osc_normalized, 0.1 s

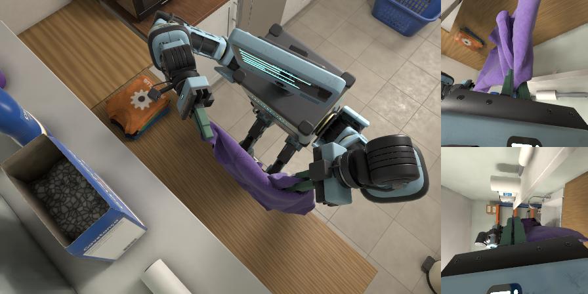R 505 26 1522, 44 89 -7, 25 -19 -95, 3. L 455 236 1508, 38 -45 -81, 77 64 0, 7. Base. Camera 701 238 2134, -29 -26 -92, -69 73 2

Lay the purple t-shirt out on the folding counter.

[0.000, 0.000, 0.000, 0.000, 0.000, 0.000, 0.91, 0.000, 0.000, 0.000, 0.000, 0.000, 0.000, 0.92, 0.000, 0.000, 0.000]
